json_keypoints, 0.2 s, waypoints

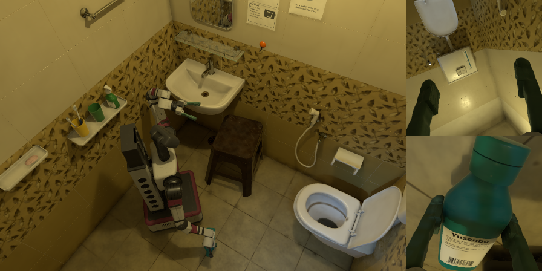R 219 -378 75, 6 20 -98, -96 28 0, 74. L 299 177 940, 90 -41 -14, 42 91 6, 100. Camera 178 -980 2260, 8 59 -81, 98 -21 -6
{"right": {"points": [212.4, -401.3, 192.5, 264.4, -390.7, 75.1, 174.5, -364.4, 75.1]}, "left": {"points": [190.9, 226.3, 956.9, 324.3, 231.6, 944.4, 273.9, 123.0, 936.6]}}

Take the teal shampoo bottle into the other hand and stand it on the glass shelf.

{"right": {"points": [211.0, -400.9, 221.5, 257.7, -388.3, 104.5, 179.9, -365.6, 104.0]}, "left": {"points": [190.8, 226.0, 987.2, 324.1, 231.7, 973.0, 273.9, 123.0, 965.3]}}
